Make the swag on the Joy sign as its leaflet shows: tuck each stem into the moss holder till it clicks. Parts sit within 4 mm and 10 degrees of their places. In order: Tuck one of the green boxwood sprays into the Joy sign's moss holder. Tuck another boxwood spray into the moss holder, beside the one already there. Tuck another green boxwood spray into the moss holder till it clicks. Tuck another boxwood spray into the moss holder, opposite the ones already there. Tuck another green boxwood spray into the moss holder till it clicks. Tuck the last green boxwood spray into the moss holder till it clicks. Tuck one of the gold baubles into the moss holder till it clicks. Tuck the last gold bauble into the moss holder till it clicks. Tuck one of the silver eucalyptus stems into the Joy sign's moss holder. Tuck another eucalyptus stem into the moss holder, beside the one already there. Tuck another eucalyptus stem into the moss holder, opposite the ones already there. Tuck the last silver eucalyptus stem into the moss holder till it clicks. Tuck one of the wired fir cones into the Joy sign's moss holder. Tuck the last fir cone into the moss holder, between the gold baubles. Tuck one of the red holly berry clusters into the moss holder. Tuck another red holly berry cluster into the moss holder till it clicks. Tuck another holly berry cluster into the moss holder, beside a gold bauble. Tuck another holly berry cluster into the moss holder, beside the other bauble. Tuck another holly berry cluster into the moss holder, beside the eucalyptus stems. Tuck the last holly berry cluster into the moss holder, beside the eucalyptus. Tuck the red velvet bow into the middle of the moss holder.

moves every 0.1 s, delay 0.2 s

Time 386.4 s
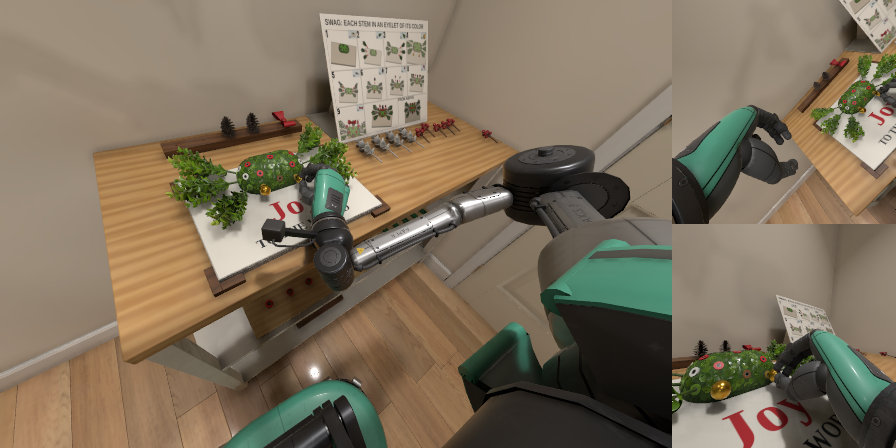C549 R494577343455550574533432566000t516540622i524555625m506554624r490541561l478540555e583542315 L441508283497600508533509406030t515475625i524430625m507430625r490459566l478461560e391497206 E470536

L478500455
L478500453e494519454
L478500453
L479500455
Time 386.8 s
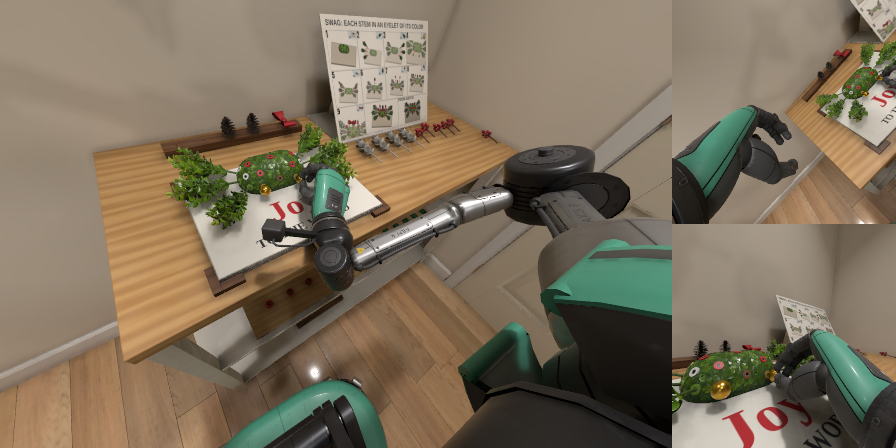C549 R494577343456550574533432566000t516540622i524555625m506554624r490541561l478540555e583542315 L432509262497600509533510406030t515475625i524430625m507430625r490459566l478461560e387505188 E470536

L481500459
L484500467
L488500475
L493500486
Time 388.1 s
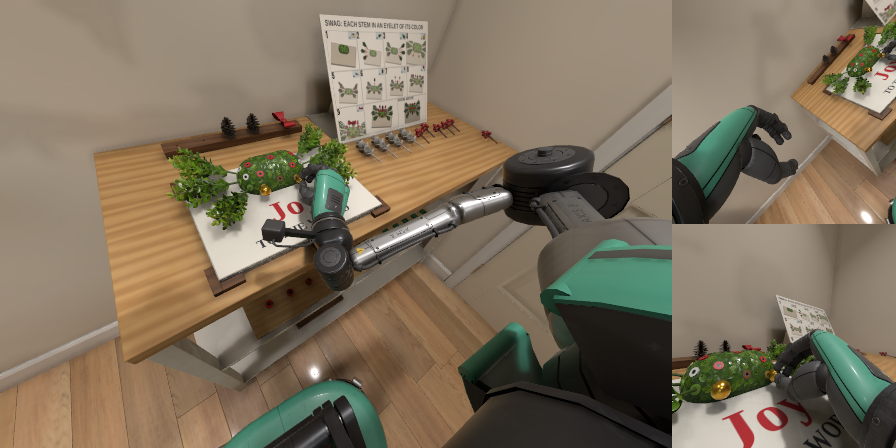C549 R494577343456550574533432566000t516540622i524555625m506554624r490541561l478540555e583542315 L423509244497600508533509406030t515475625i524430625m507430625r490459566l478461560e388517169 E470536

R500501500
R501501499t500502500i499498500
Rt500501500i500499500m500499500
R501500500t500499500i500500499m500501500
Rt500497500i500501499m500503500
Rt500496500i500502500m500504500
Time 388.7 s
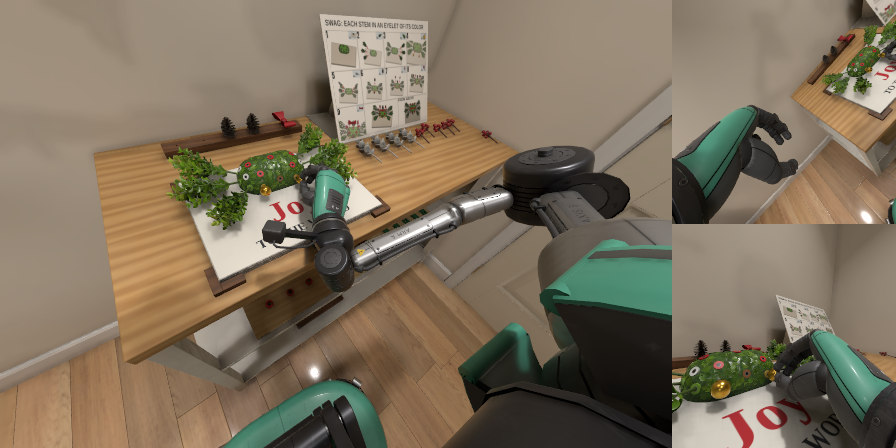C549 R495577342456550574533432566000t516541622i524556625m506554624r490541561l478540555e583542315 L423509244497600508533509406030t515475625i524430625m507430625r490459566l478461560e388517169 E470536

Rt500496500i500503500m500504500
Rt500493501i500507501m500508501r500500501l500500501
Rt500489501i500512500m500512501r500500502l500499502
Rt499490502i500510501r500499503l501499503
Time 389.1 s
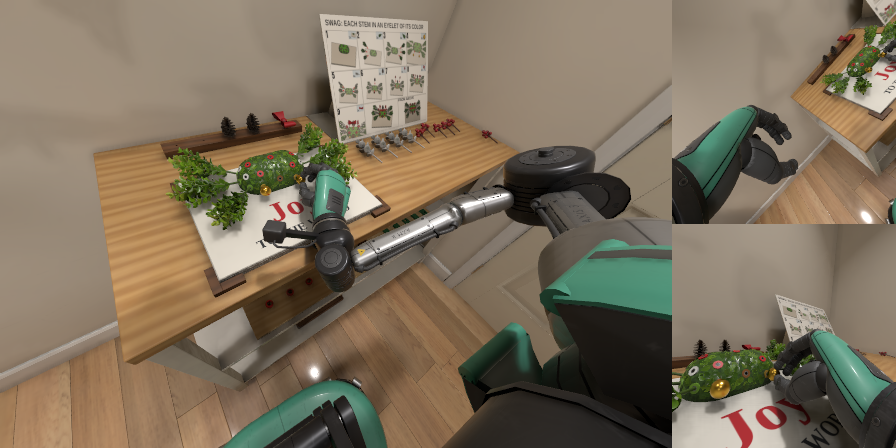C549 R495577342456550574533432566009t516536623i524560625m506559624r490541561l478540555e583542314 L423509244497600508533509406030t515475625i524430625m507430625r490459566l478461560e388517169 E470536

Rt499493501r500499503l501499503
Rm501502500r500500502l500500502
Rt500498500r500500502l500500502
R500498500
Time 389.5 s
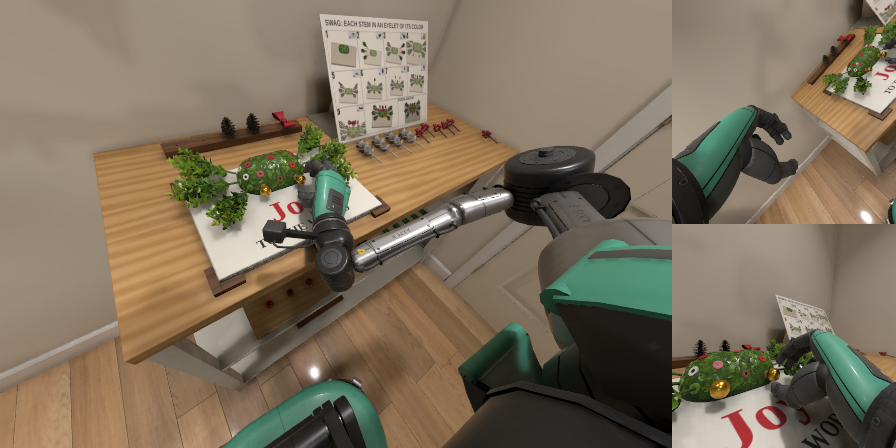C549 R495577342456550574533432566029t515526624i524569626m506569625r490540565l479539559e583542314 L423509244497600508533509406030t515475625i524430625m507430625r490459566l478461560e388517169 E470536

R502490499
R504480501499500499500e509488497
R503470512496499495500e517479494
R503464526493498490500e523474490
R512462533491497486500
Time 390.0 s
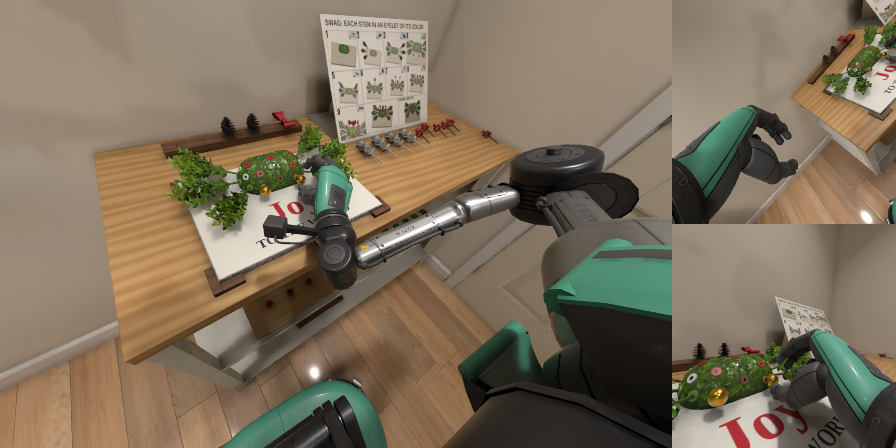C549 R495570344457553573531433567030t515525624i524569626m507569625r490540566l479539560e587538313 L423509244497600508533509406030t515475625i524430625m507430625r490459566l478461560e388517169 E470536

R524463533490496485500
R537467527490496484500
R545472520491496484500
R550476514492496483500
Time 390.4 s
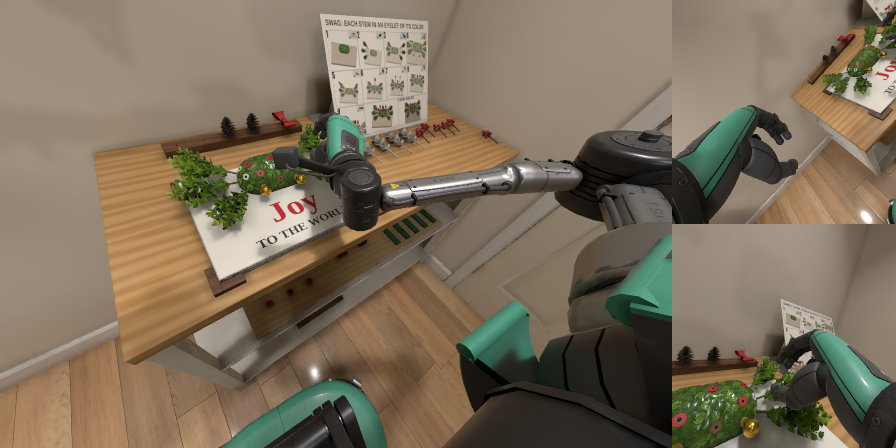C549 R502557356465569564515437576030t515525624i524570626m507569625r490540566l479539560e602530303 L423509244497600508533509406030t515475625i524430625m507430625r490459566l478461560e389517169 E470536

R551478511492496483500
R550481510493496484500
R547484509495497485500
R540487506497498489500
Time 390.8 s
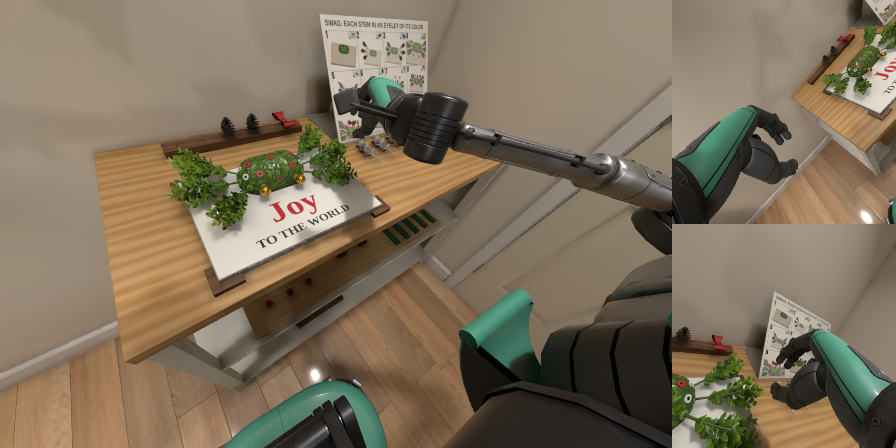C549 R523548362481582554496445583030t515525624i524570626m507569625r490540566l479539560e616531286 L423509244497600508533509406030t515475625i524430625m507430625r490459566l478461560e388517169 E470536

R531490504498499493500e509507482
R517495502e505505490
Re502503497
hold
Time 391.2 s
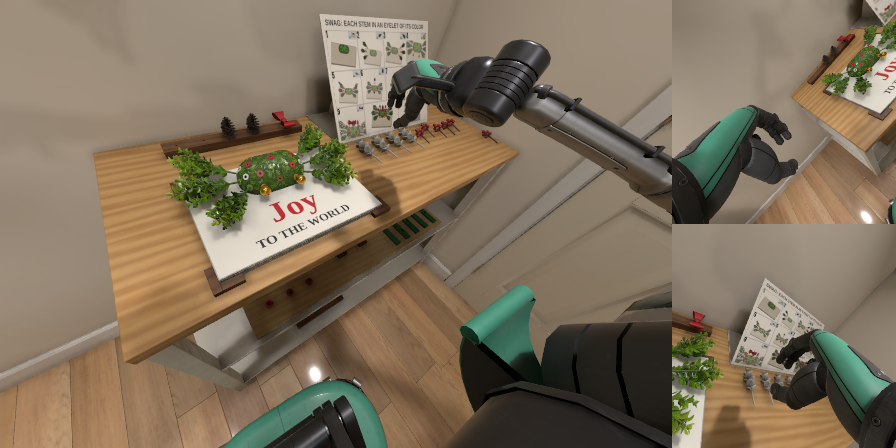C550 R539543364492586550486450585030t515525624i524570626m507569625r490540566l479539560e620533278 L423508244497600508533509406030t515475625i524430625m507430625r490459566l478461560e388517170 E470536

R500500500
hold
B502495501
B504484504
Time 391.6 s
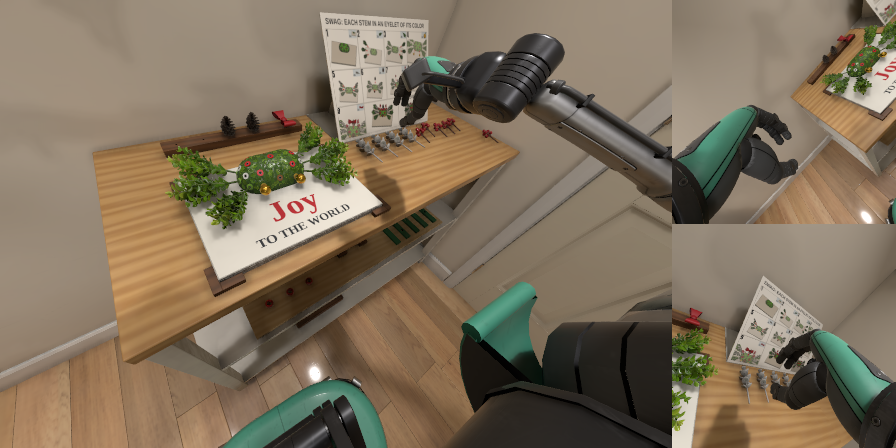C550 R539543364492587550486450585030t515525624i524570626m507569625r490540566l479539560e620533278 L424508244497600508533509406030t515475625i524430625m507430625r490459566l478461560e388517169 E470536

B507472507
B510462509
B513453511
B515445514
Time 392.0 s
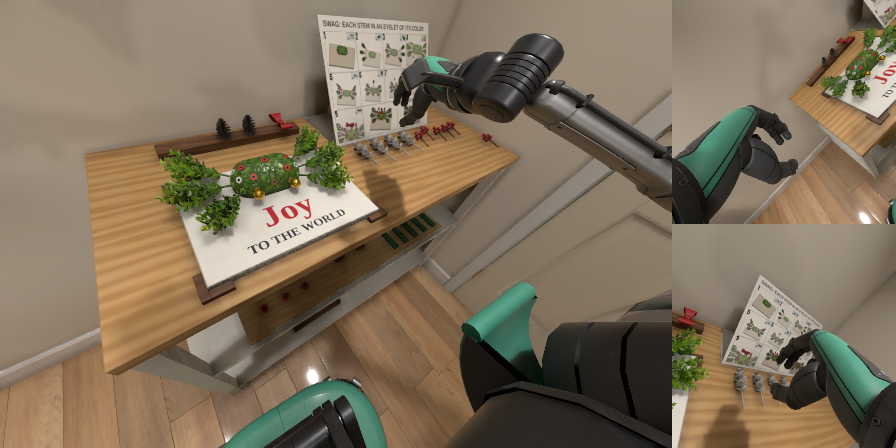C549 R539543364492586550486450585030t515525624i524570626m507569625r490540566l479539560e620533278 L424508244497600509533509406030t515475625i524430625m507430625r490459566l478461560e389517170 E470536

B517440515
B518436516
B518435516
B518435516
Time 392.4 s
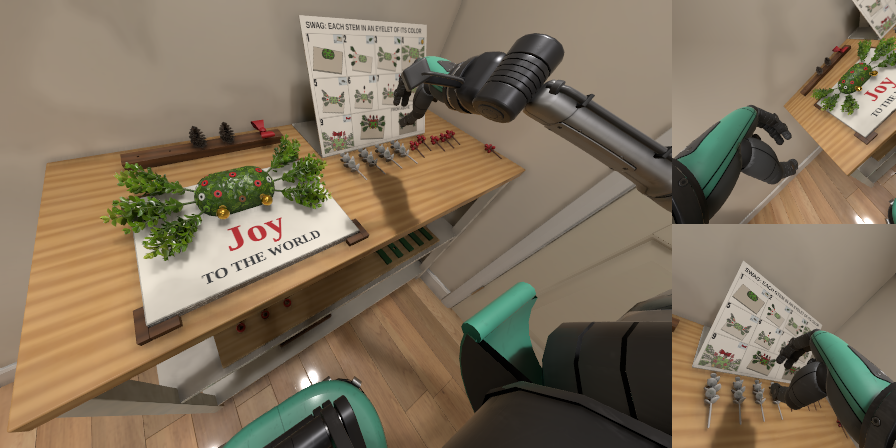C549 R539543364492586550486450585030t515525624i524570626m507569625r490540566l479539560e620533278 L424508244497600508533509406030t515475625i524430625m507430625r490459566l478461560e389517170 E470536

B517438515
B516443514
B514451512
B511459510
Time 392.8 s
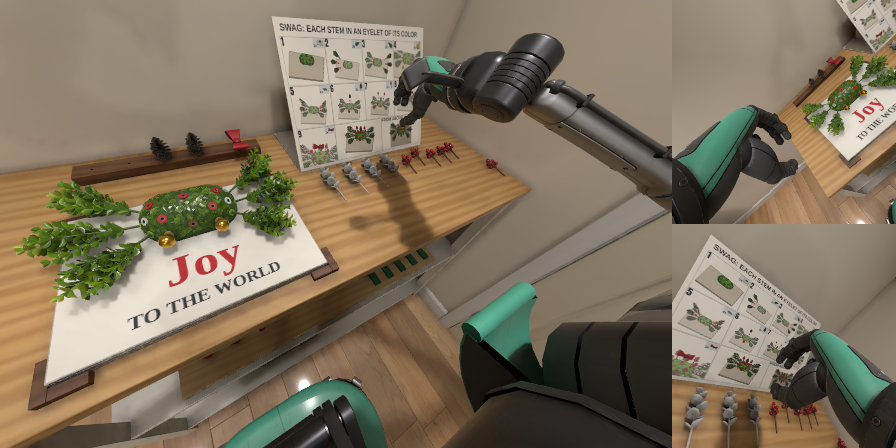C550 R539544364492587549486450585030t515525624i524570626m507569625r490540566l479539560e619533277 L424508244497600508533509406030t515475625i524430625m507430625r490459566l478461560e388517169 E470536

B508470507
B505481504
hold
hold
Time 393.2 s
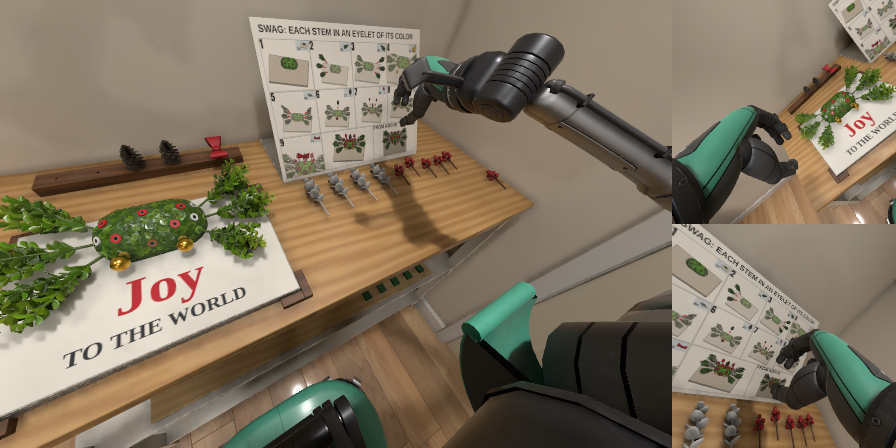C550 R539544364492587549486450586030t515525624i524570626m507569625r490540566l479539560e619533277 L424508244497600508533509406030t515475625i524430625m507430625r490459566l478461560e387517169 E470536

hold
hold
hold
hold
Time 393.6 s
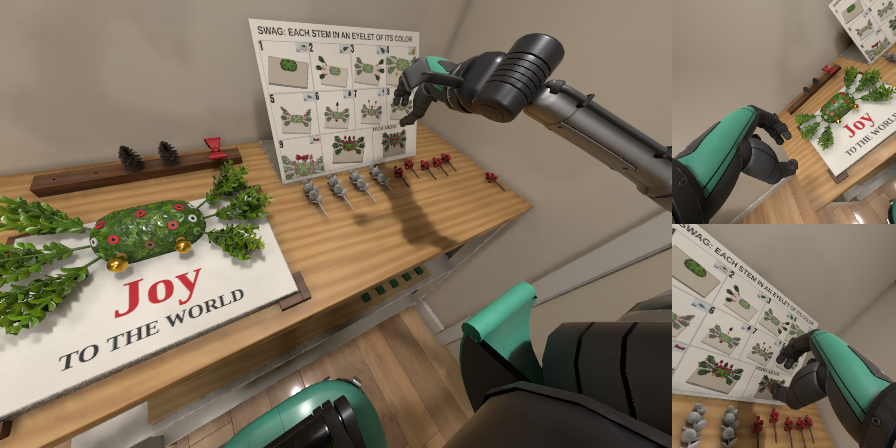C550 R539543364492587550486450585030t515525624i524570626m507569625r490540566l479539560e620533278 L424508244497600508533509406030t515475625i524430625m507430625r490459566l478461560e388517170 E470536

hold
hold
hold
hold
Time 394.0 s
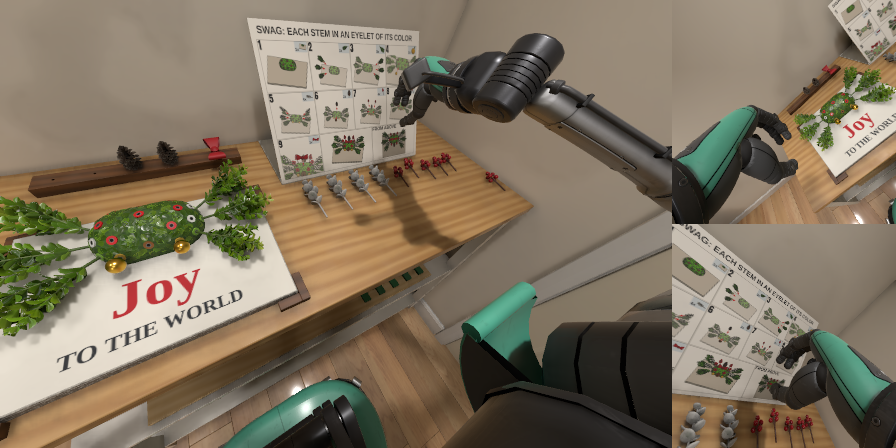C550 R539543364492587550486450585030t515525624i524570626m507569625r490540566l479539560e620533278 L424508244497600508533509406030t515475625i524430625m507430625r490459566l478461560e388517170 E470536

hold
E509500
E531500
E554500
E565500
E552500
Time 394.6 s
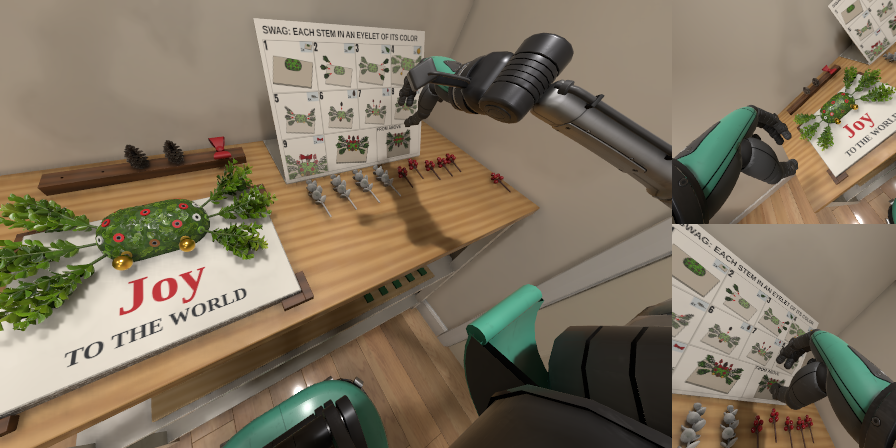C550 R552543360497587550494450586030t515525624i524570626m507569625r490540566l479539560e624533267 L425508251498600509524509403030t515475625i524430625m507430625r490459566l478461560e383516180 E476536

hold
hold
hold
hold
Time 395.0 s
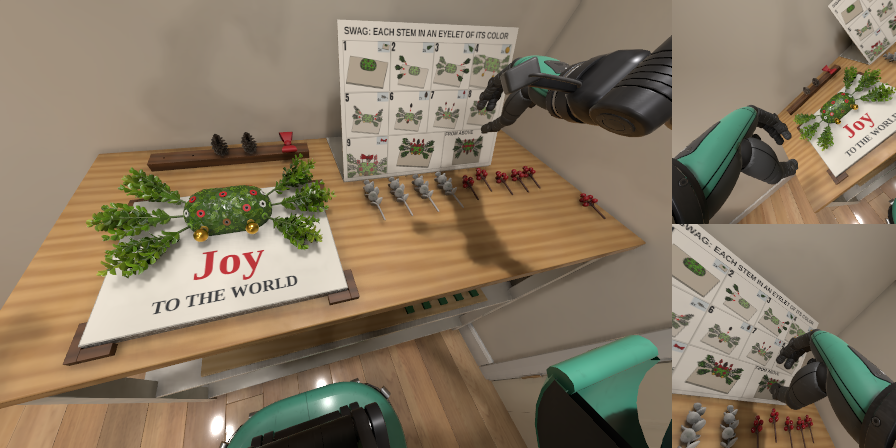C552 R573543350505587550509450586030t515525624i524570626m507569625r490540566l479539560e629533245 L430508263499600509507509401030t515475625i524430625m507430625r490459566l478461560e377516200 E485536

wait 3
Rt500498501i499503501m500499499
Rt500489502i498513502m499488492
Rt500476502i496526501m498479476
Rt500469499i495529498m499477458
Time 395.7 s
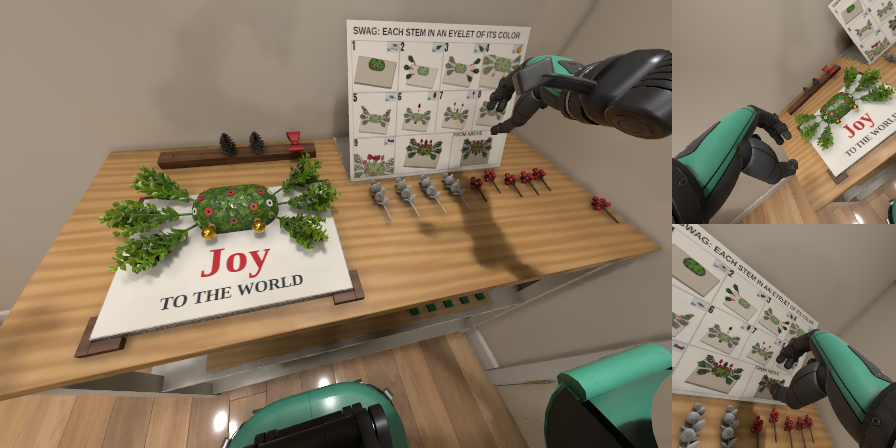C552 R574543349506587550509450586034t515521625i523574627m506565623r490540566l479539560e629533244 L431508264499600509507509401030t515475625i524430625m507430625r490459566l478461560e377516201 E486536

Rt500475497i495522496m499488462
Rm500497479
Ri496504498m501500491
Rm501500496
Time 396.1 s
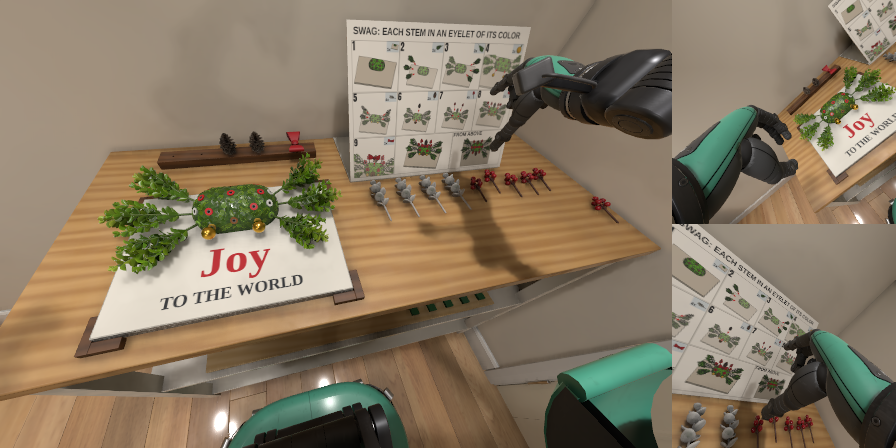C552 R574543349506587550509450586070t515489623i517605624m505544578r490540566l479539560e629533244 L431508264499600509507509401030t515475625i524430625m507430625r490459566l478461560e377516201 E486536

Rt500504501i498500500
R498503498499497501500t500510501i499495501
R496508495498492501500t500515501i500489502
R496510494497487502500t500513500i500484501
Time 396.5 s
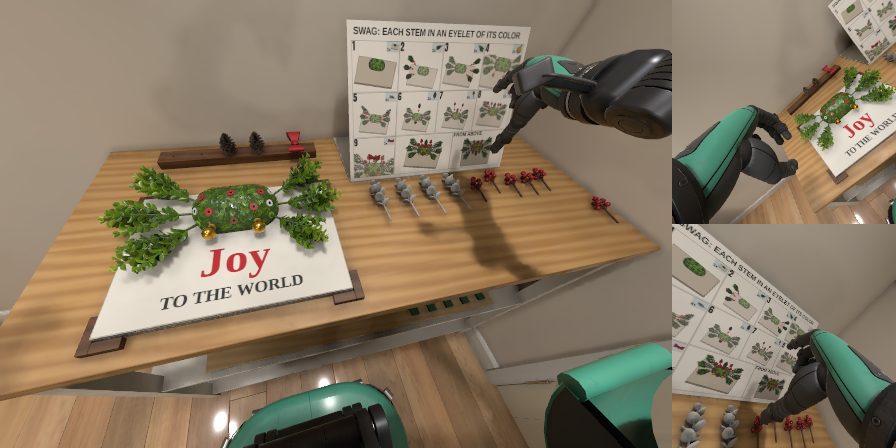C552 R574543349504587549508450586066t515493624i515604624m506544574r490540566l479539560e629533244 L431508264499600509507509401030t515475625i524430625m507430625r490459566l478461560e377516201 E486536

R497509495495483503500t500512500i500487500
R498508497495481503500t500512500i500489500
R498508498495481502500t500514500i500488500
R498508498495481502500t500513500i500488500
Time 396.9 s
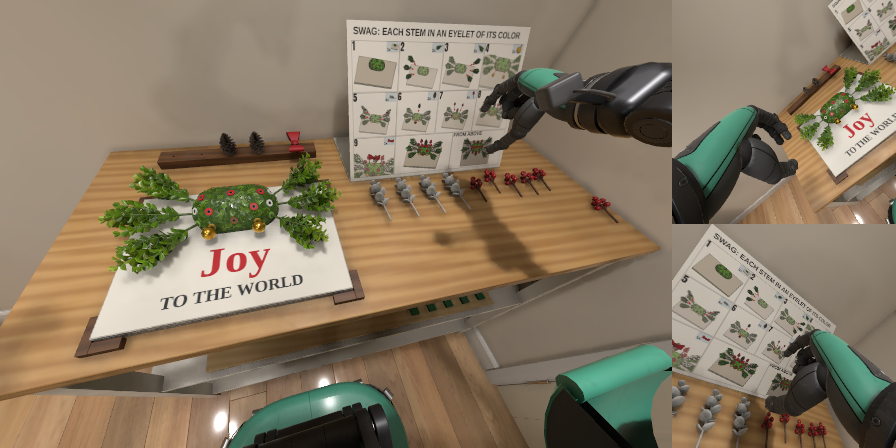C552 R571548346490590542487457589037t515512624i515585625m506544574r490540566l479539560e629534238 L431508264499600509507509401030t515475625i524430625m507430625r490459566l478461560e377516201 E486536

R497508498494481502500t500510500i500488500
R498508499494481501500t500508500i500488500
R497508499495481501500t500498500i500498500
R496508499495481501500t501504499i501494499m500500499l500500499e500502513
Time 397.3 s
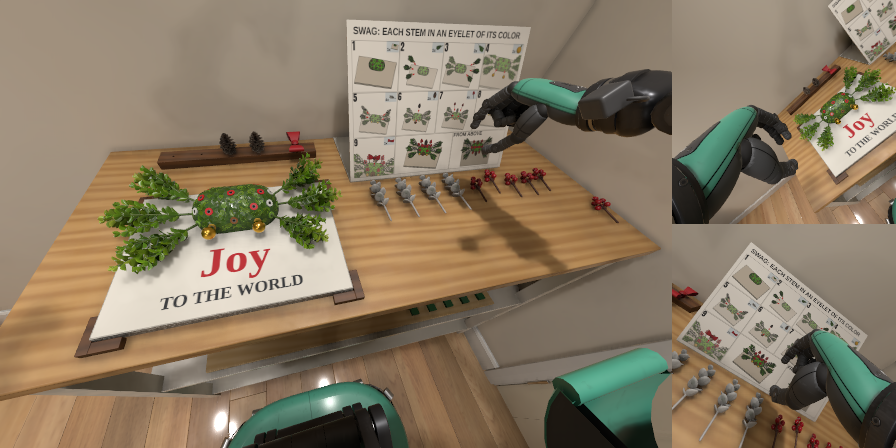C552 R570552345480593531466464587019t515524624i515571626m506544574r490540566l479539560e629534238 L431508264499600509507509401030t515475625i524430625m507430625r490459566l478461560e377516201 E486536

R496508498494481500500t500502500i500496500m500499500l501500500
R496508498494481499500t500504500
R496509498494481499500t500501500i499500500
R496509499494481498500t500507498i500493498m500500499r500500499l500500499
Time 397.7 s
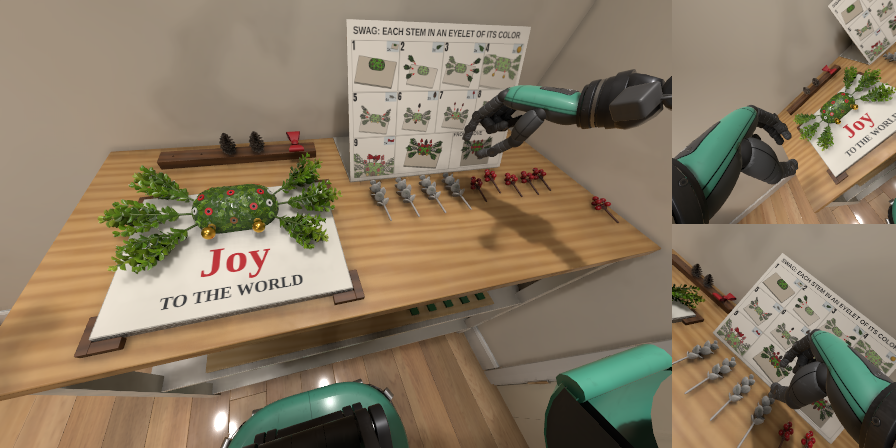C552 R568556344472595515440471575013t515526624i515566626m506543574r490540566l479539560e629533243 L431508264499600509507509401030t515475625i524430625m507430625r490459566l478461560e377516201 E486536

R496509499494481498500t500502500i500499500m500501500r500500501l499500500
R496509499495481498500t500504499i500495499m500501499r499500500
R495509498495481498500t501508498i502491497m500500497r500500497l500500498
R495509498495481497500t500499501i500502501m500500501r500500501l501500500
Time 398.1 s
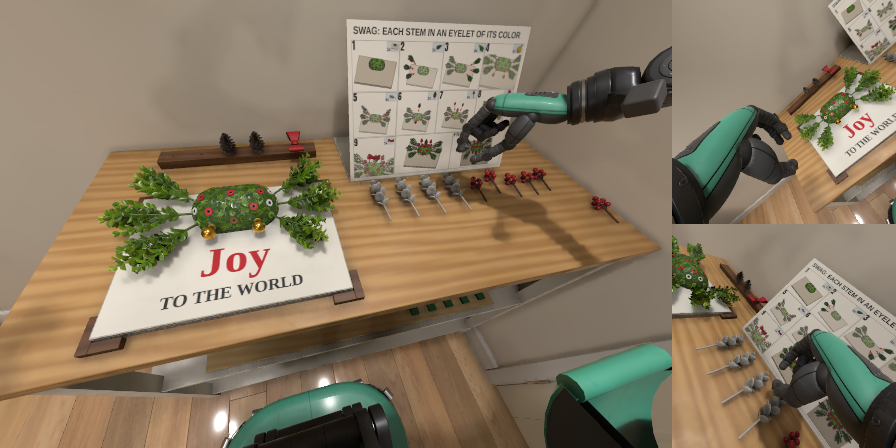C552 R567559343473596501423478560009t515530624i515563625m506544574r490540566l478539559e627531252 L431508264499600509507509401030t515475625i524430625m507430625r490459566l478461560e377516201 E486536

R495508498495481496500r500500501
R495509498495481496500
R495509498495481496500i499502500
R495509499496481495500t500499500
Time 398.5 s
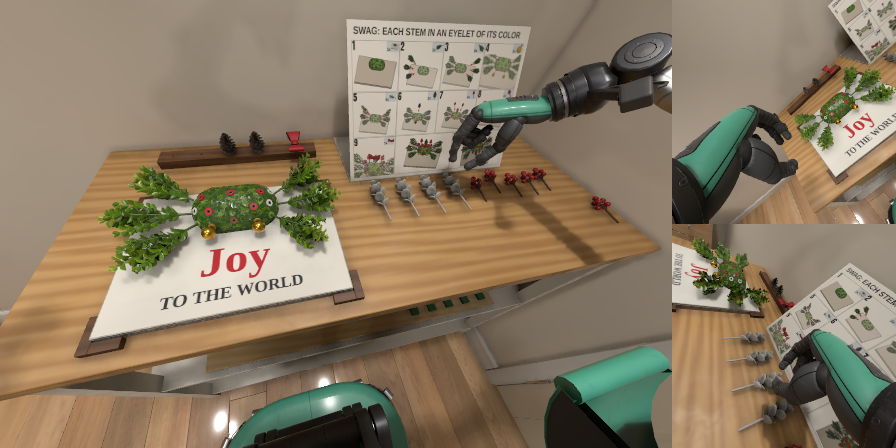C552 R565563341479597487409485538010t515529624i516565626m506544574r490540566l479539559e624528263 L431508264499600509507509401030t515475625i524430625m507430625r490459566l478461560e377516201 E486536

R495509498496481495500
R495509498496481495500e486494524
R495509498497481495500e485492524
R494511497497482495500
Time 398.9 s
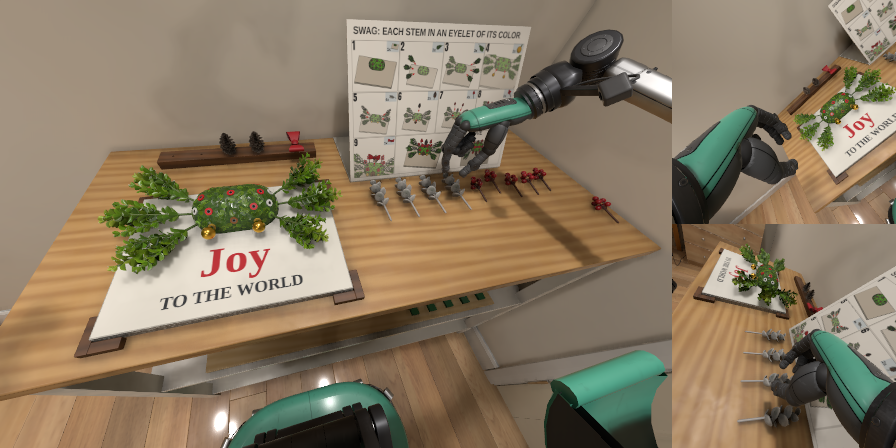C552 R563567340492597476401494508011t515529624i515565625m506544575r490540566l479539559e618526273 L431508264499600509507509401030t515475625i524430625m507430625r490459566l478461560e377516201 E486536

R494516495498483495500
R495518494498489496500
R497518494499495498500
R500513495
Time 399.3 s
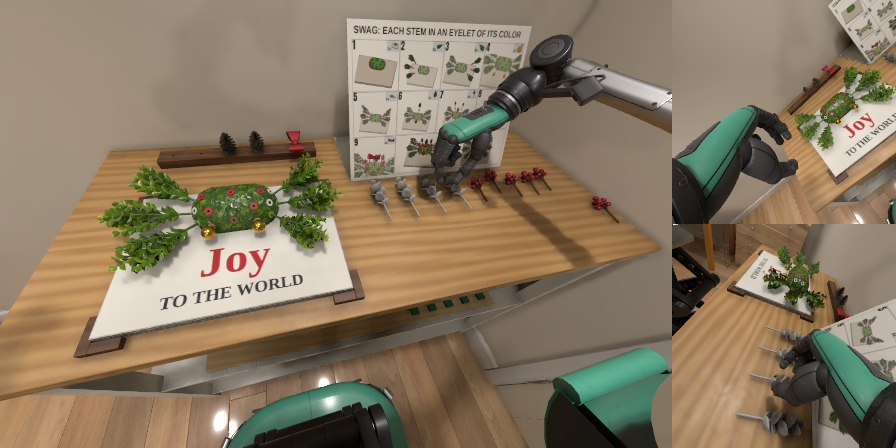C552 R561574338503596472401499488011t515529624i515565625m506544575r490540566l479539559e613525280 L431508264499600509507509401030t515475625i524430625m507430625r490459566l478461560e377516201 E486536

hold
hold
hold
hold
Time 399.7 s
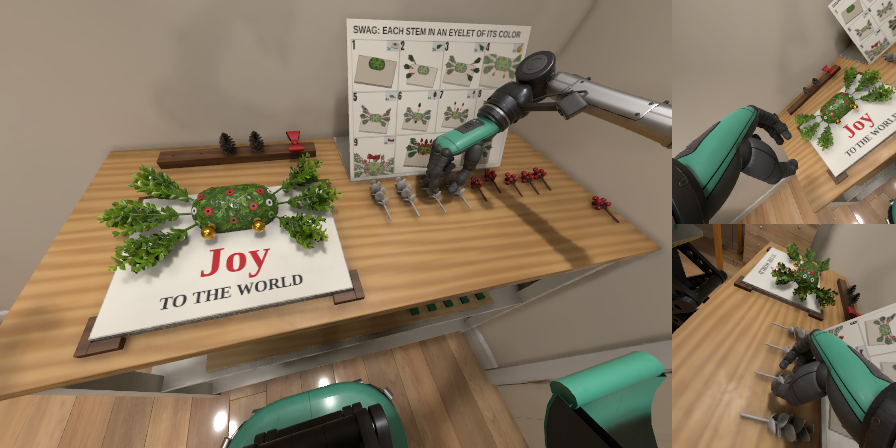C552 R562576337503596472401500488011t515529624i515565625m506544575r490540566l479539559e614526280 L431508264499600509507509401030t515475625i524430625m507430625r490459566l478461560e377516201 E486536

R500505498
R500511495
R500514494
R500513495
R500511496
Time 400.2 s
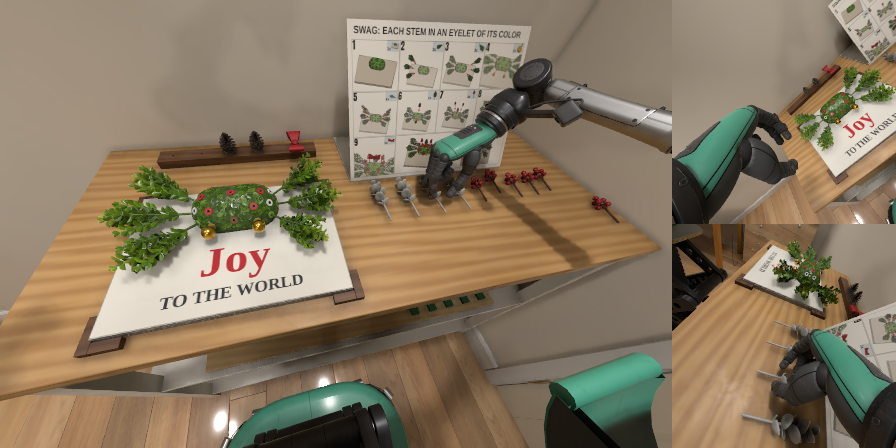C552 R561580336503596472401500488011t515529624i515565625m506544575r490540566l479539559e614527279 L431508264499600509507509401030t515475625i524430625m507430625r490459566l478461560e377516201 E486536

R500509497
R500507499
R500505500501500500500
hold
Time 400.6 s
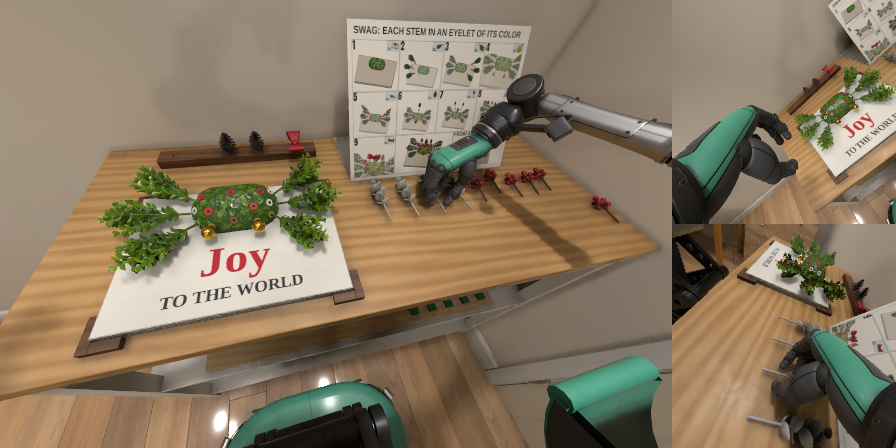C552 R561584335503596472401500488011t515529624i515565625m506544575r490540566l479539559e615528279 L431508264499600509507509401030t515475625i524430625m507430625r490459566l478461560e377516201 E486536

hold
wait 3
R500498500
R500495500t499503500i500497500
R500495500t500505500i501495500
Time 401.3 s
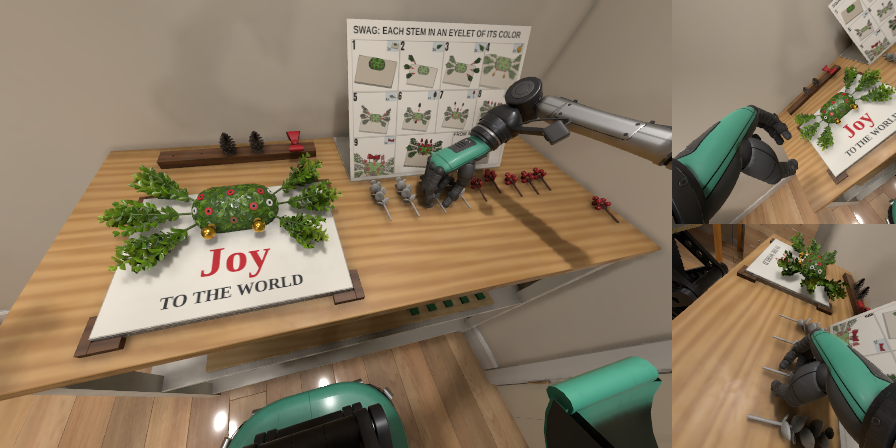C552 R561584335503596473401500488011t515529624i515565625m506544575r490540566l479539559e615528278 L431508264499600509507509401030t515475625i524430625m507430625r490459566l478461560e377516201 E486536

Rt500505500
Rt500505500i500495500
Rt500504500i500495500
Rt500505500i500495500
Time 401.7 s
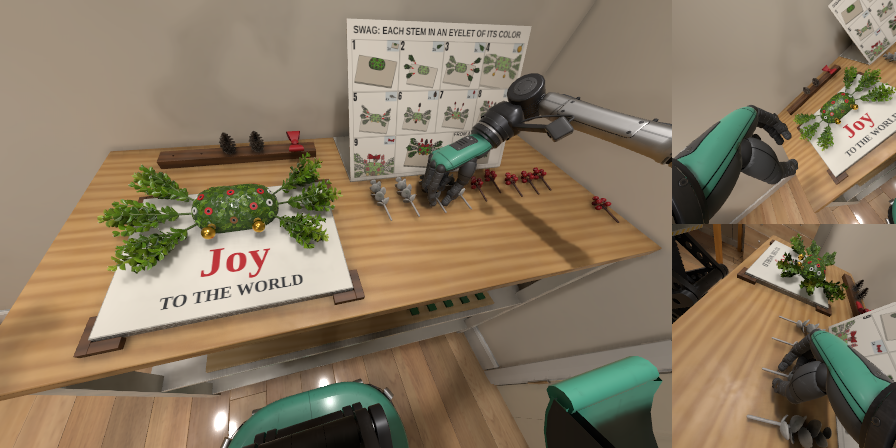C552 R561583335503596473401500488003t515534624i516560625m506544575r490540566l479539559e615528278 L431508264499600509507509401030t515475625i524430625m507430625r490459566l478461560e377516201 E486536

Rt500505500i501495500
Rt500505500i501495500
hold
Rt500502499i500497499m500500499r500500499
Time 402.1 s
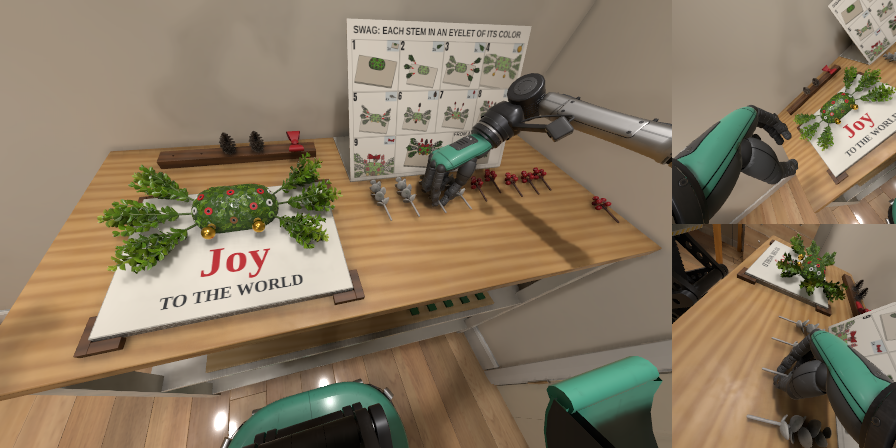C552 R561583335503596473401500488000t515538625i516555626m506544575r490540566l479539559e615528278 L431508264499600509507509401030t515475625i524430625m507430625r490459566l478461560e377516201 E486536

Rm500500498l500500499
Rr500500498l500500498
Rm500500498
Rt501504499i501496499
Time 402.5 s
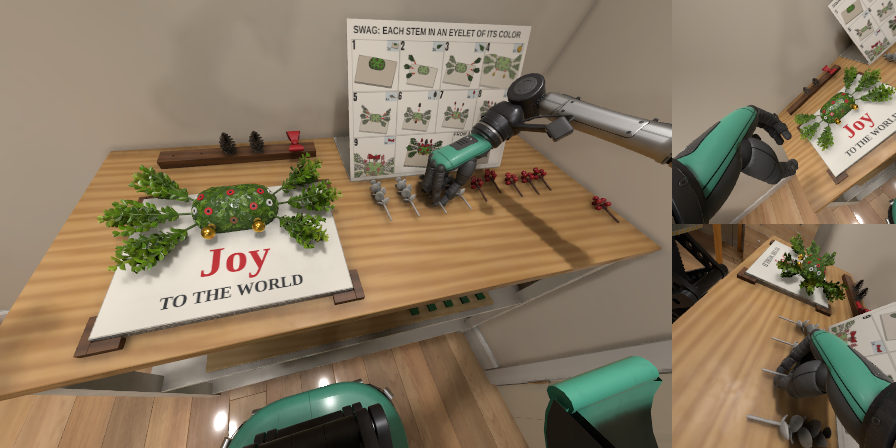C552 R561583335503596473401500488000t515538625i516554626m506544573r490540564l479539558e615528278 L431508264499600509507509401030t515475625i524430625m507430625r490459566l478461560e377516201 E486536

Rt501508497i501493497m500500497r500501498l500501498
R500498500m500500497r500500497
R500495500t501509497i501492497m500500497r500500497l501501498
R500490499m500500497r500500497l501501498
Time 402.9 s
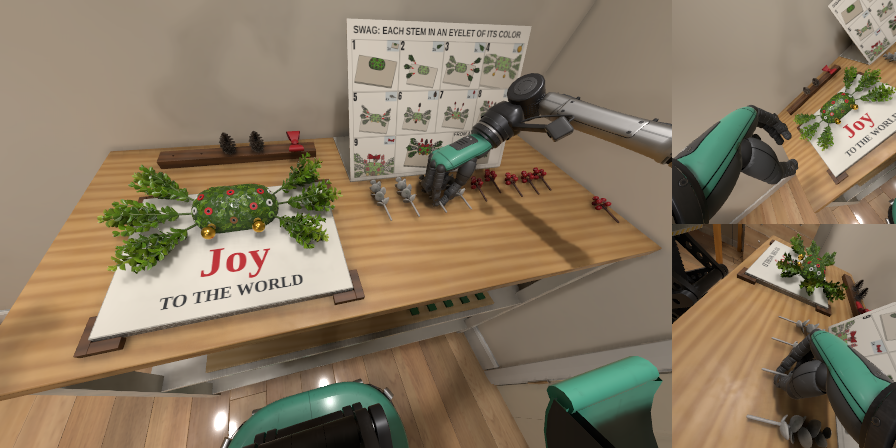C552 R561583335503596473401500488000t515540624i516553625m506544570r490540562l478540556e615528278 L431508264499600509507509401030t515475625i524430625m507430625r490459566l478461560e377516201 E486536

R500483499m500500497r500500497l500501498
R500478500t501507498m500500497l500500498
R500478500m500500497r500501498l500500498
R500481500
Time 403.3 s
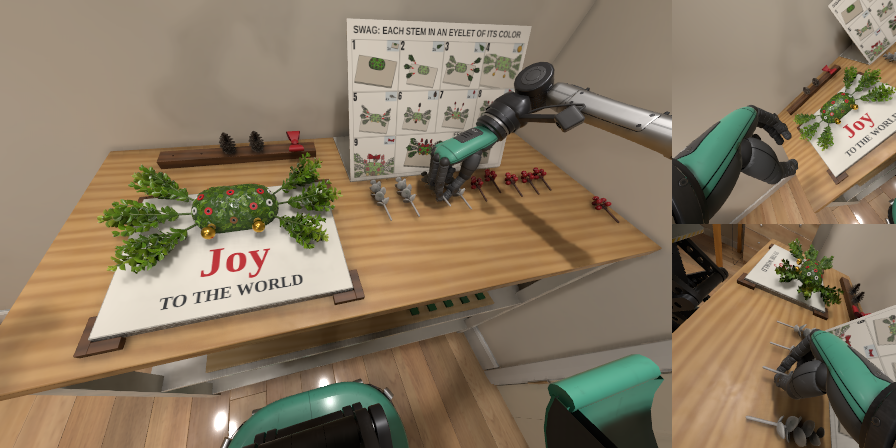C552 R561577335503596473401500488000t515540624i516553625m506544566r490540559l479541554e615527278 L431508264499600509507509401030t515475625i524430625m507430625r490459566l478461560e377516201 E486536

R500489500
Rm500501499r500501499l500501499
hold
Rr500501499
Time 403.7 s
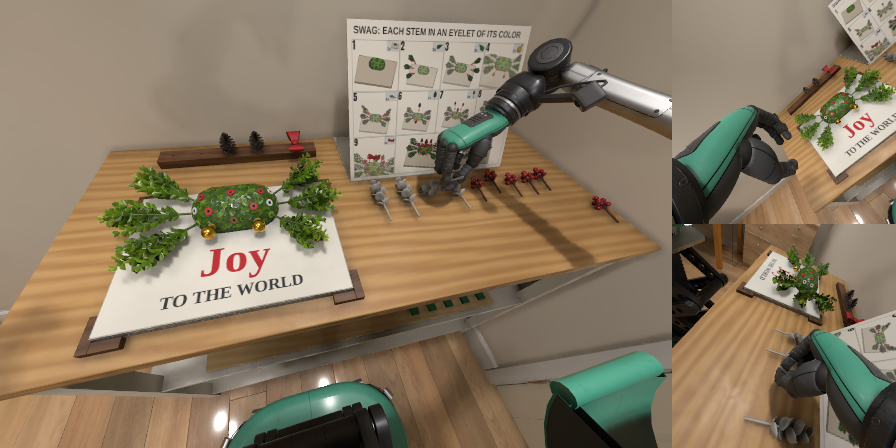C552 R562572335503596473401500488000t515542624i517551625m507544564r490541558l478541552e615526278 L431508264499600509507509401030t515475625i524430625m507430625r490459566l478461560e377516201 E486536

hold
hold
R500506500
R500512500
R500517500e499500502
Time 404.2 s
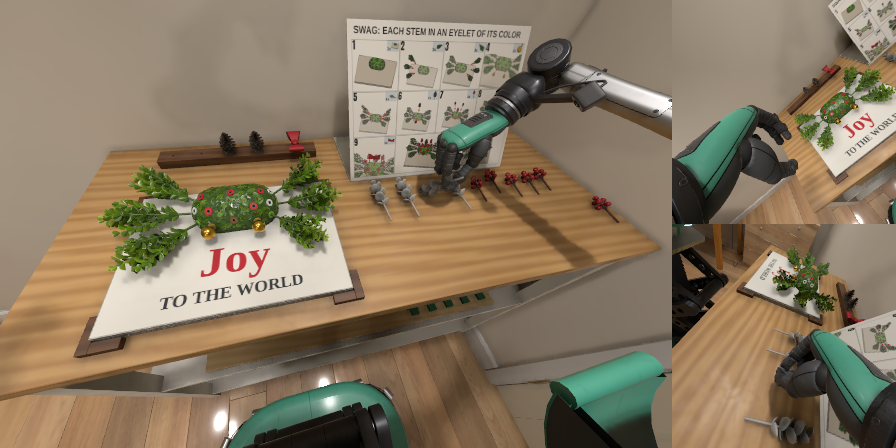C552 R562574335503596473401500488000t515541624i517552625m507545564r490542557l478542552e615526278 L431508264499600509507509401030t515475625i524430625m507430625r490459566l478461560e377516202 E486536

R500517500
R500515500
R501514499
R501509500
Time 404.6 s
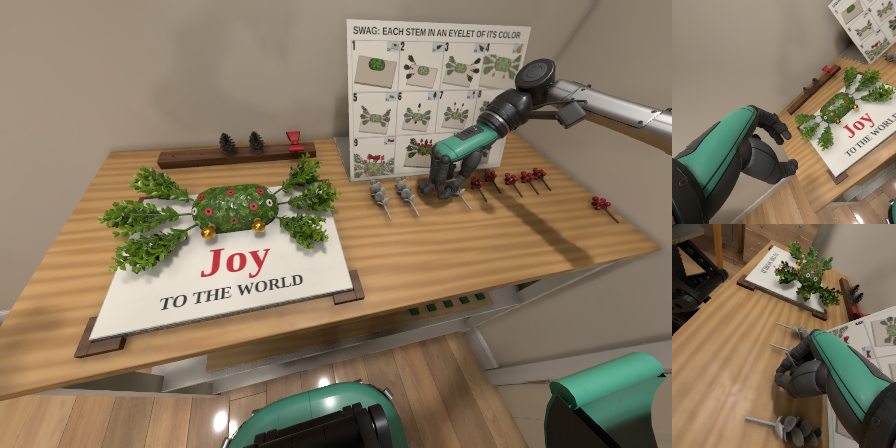C552 R561580335503596473401500488000t515541624i517552625m507545564r490542557l478542552e615527278 L431508264499600509507509401030t515475625i524430625m507430625r490459566l478461560e377516201 E486536

R500506500
Rt500501499i500499499m500500502r500500502l501499501
R500501499t500493500i499507500m500497504r500497503l500499503
Rt500488501i499513501m500497507r500498506l500498504
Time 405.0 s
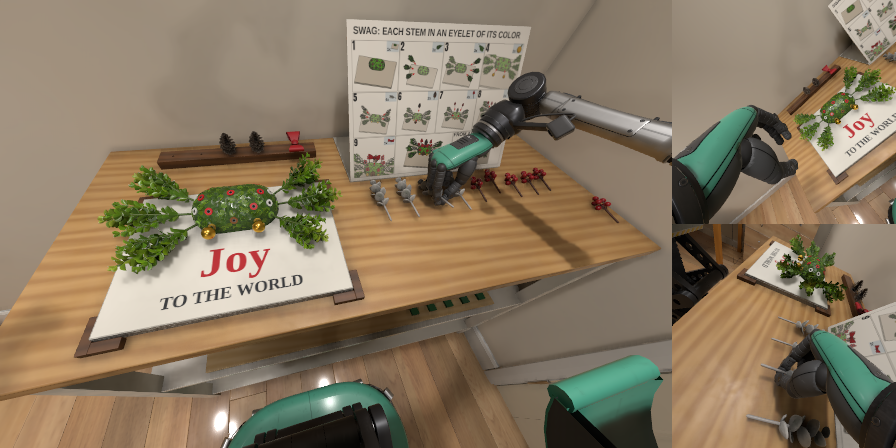C552 R561583335503596473401500488000t515541623i517552625m507545565r490542558l479541552e615528278 L431508264499600509507509401030t515475625i524430625m507430625r490459566l478461560e377516201 E486536

Rt500489501i499512501m500500507l500499503
Rm500501505
Rt500497500i499503500m500501504r500500502l500500502
Rr500500502
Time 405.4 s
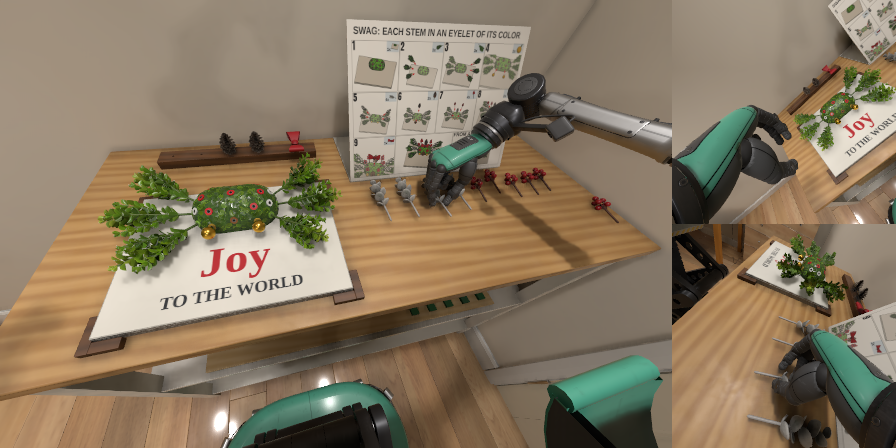C552 R562583335503596473401500488010t515529624i516565626m507543573r490540563l478540556e615528278 L431508264499600509507509401030t515475625i524430625m507430625r490459566l478461560e377516201 E486536

Rr500500502l500500502
Rr500500502l500500502
R500498501
R499491502l501499501
R499484504l501499501
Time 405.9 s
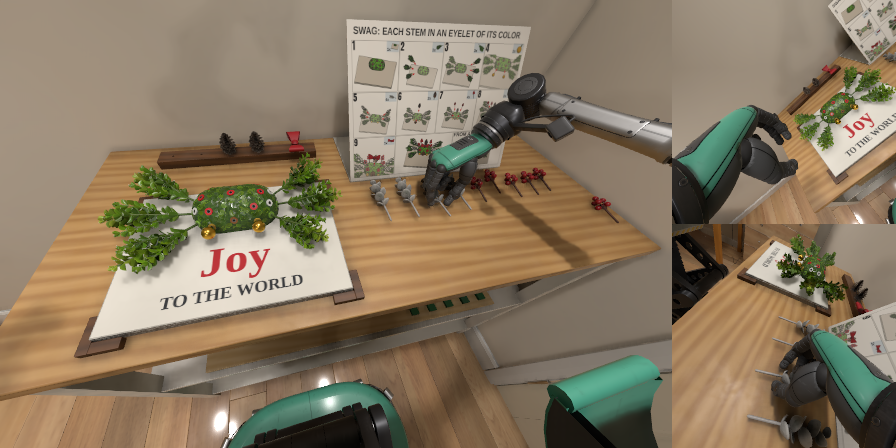C552 R562582335503596473401500488011t515529624i515565626m507543574r490540566l478540559e615528278 L431508264499600509507509401030t515475625i524430625m507430625r490459566l478461560e377516201 E486536

R499482504
R500485504
R500491503
hold
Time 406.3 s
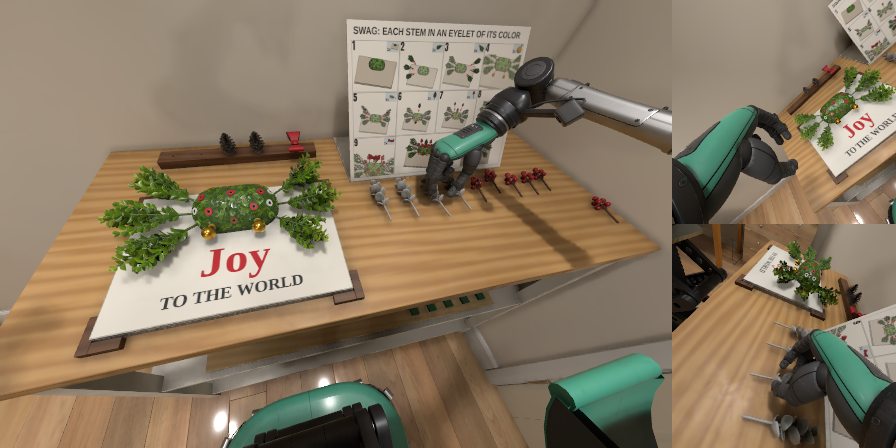C552 R561576337503596473401500488011t515529624i515565626m507543574r490540566l479539560e614527279 L431508264499600509507509401030t515475625i524430625m507430625r490459566l478461560e377516201 E486536

hold
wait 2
R502505495500498500500
R503510491500496500500
R504514490500495500500
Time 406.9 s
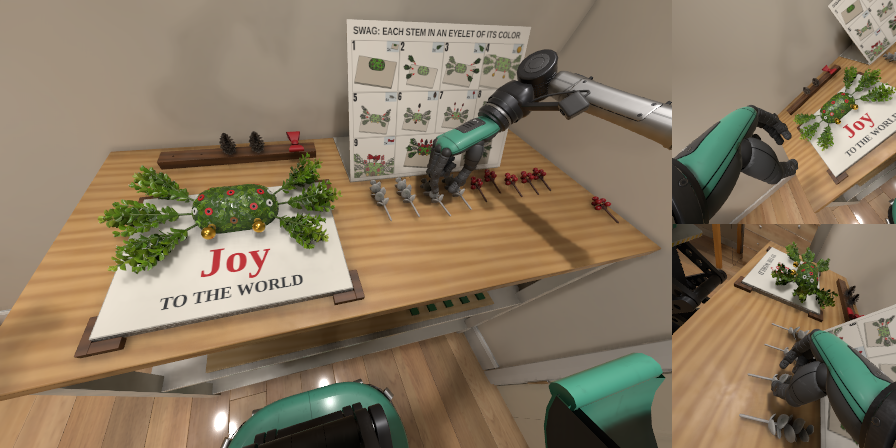C552 R562577336504596473401500486011t515529624i515565626m507543574r490540566l479539560e614527279 L431508264499600509507509401030t515475625i524430625m507430625r490459566l478461560e377516201 E486536

R503514492500496500500
R502513494500497500500
R501511497
R500509498
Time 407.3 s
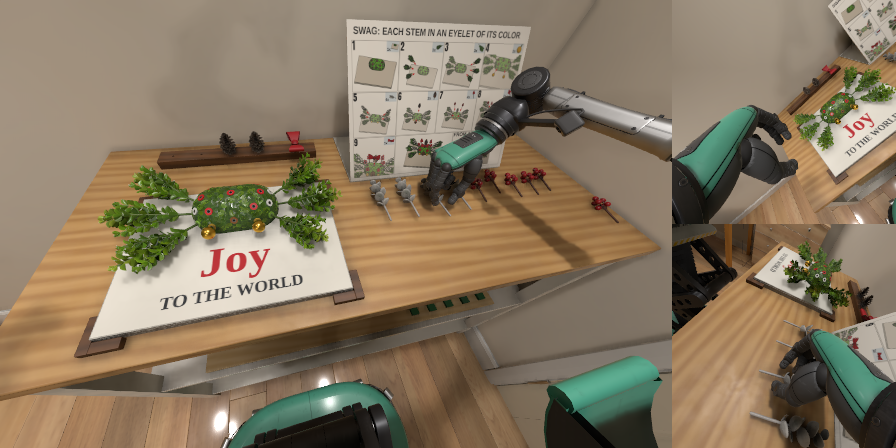C552 R563583333505596474402500481011t515529624i515565626m507543575r490540566l479539560e615528278 L431508264499600509507509401030t515475625i524430625m507430625r490459566l478461560e377516201 E486536

R500506499
hold
hold
hold
